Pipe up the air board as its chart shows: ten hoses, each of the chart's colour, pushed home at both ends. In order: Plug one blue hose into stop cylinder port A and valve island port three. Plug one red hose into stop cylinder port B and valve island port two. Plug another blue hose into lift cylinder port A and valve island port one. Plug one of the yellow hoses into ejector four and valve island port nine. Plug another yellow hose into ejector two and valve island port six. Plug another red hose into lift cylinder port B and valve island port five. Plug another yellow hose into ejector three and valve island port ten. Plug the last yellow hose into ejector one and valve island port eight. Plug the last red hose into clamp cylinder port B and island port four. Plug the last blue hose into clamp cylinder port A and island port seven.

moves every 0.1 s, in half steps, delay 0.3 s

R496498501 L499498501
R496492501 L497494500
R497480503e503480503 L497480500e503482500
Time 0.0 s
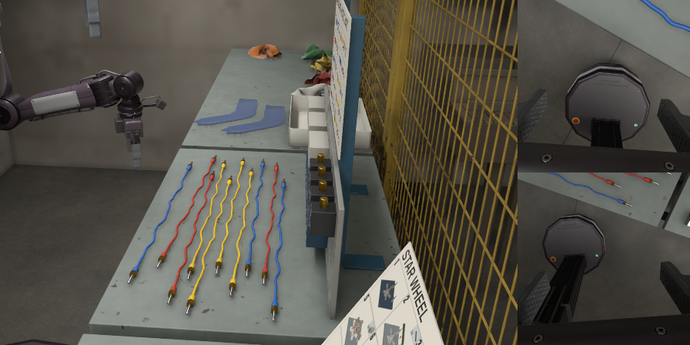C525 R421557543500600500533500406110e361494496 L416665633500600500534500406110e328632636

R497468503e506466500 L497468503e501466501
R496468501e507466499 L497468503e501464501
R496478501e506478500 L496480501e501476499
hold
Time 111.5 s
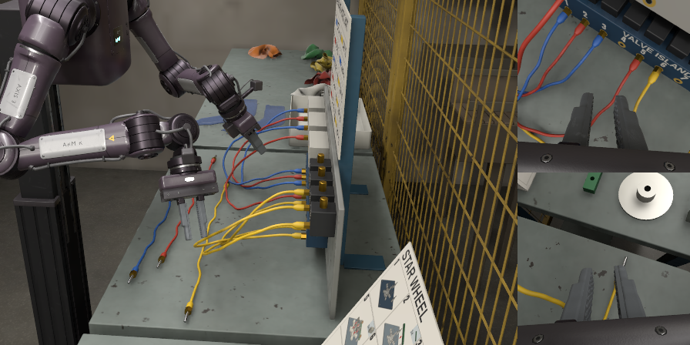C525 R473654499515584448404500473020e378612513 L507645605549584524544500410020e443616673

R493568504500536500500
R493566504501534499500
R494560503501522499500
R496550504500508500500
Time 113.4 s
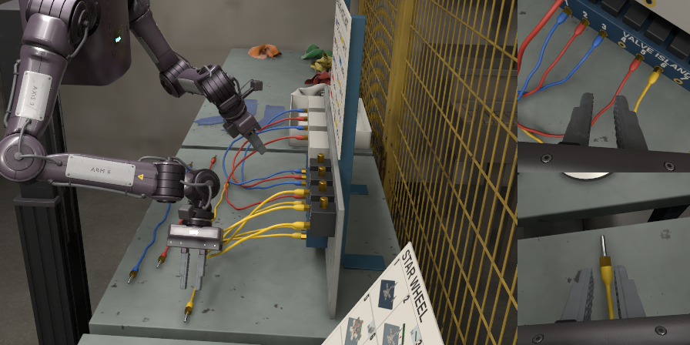C525 R471681500492583444401500515020e391613509 L507645605549584524544500410020e443616673

R498514507489512502500
R497524500
R506516495
R515504492
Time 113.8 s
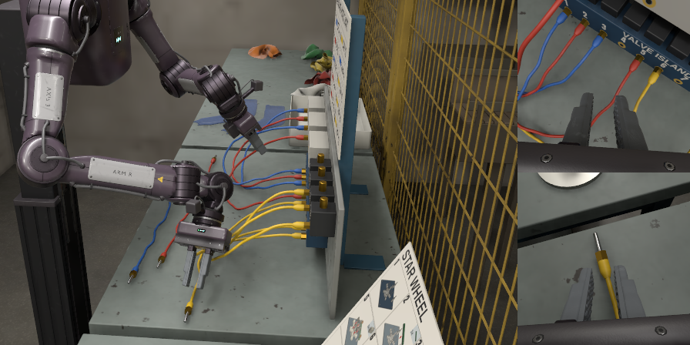C525 R472683502481575436404500528020e400614509 L507645606549584524544500410020e443616673

R512506495
R504514499
hold
R497502503
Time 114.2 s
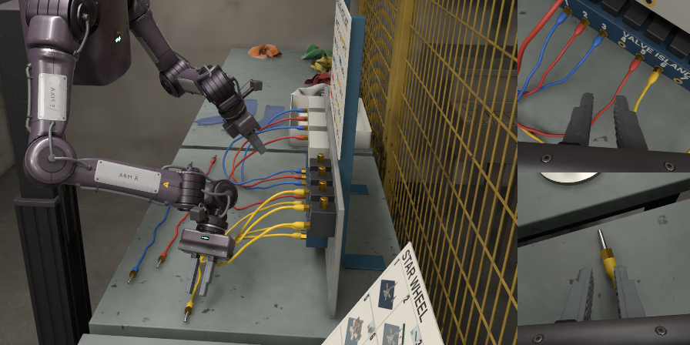C525 R474686500481575436404500528020e403614509 L507645605549584524544500410020e443616673

hold
hold
hold
hold
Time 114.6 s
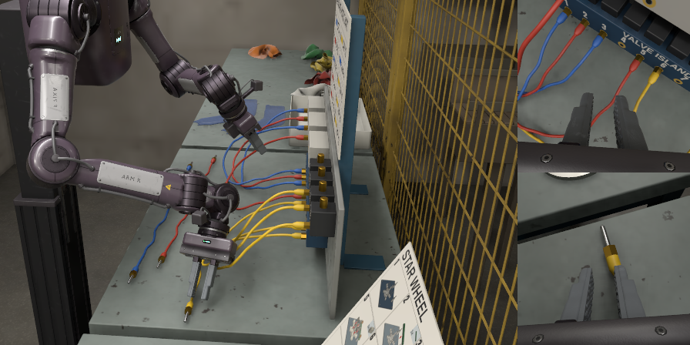C525 R474687501481575436404500528020e404614510 L507645605549584524544500410020e443616673

R499498501500500500480
hold
hold
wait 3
R497480503497498500500 L481502503500498500500
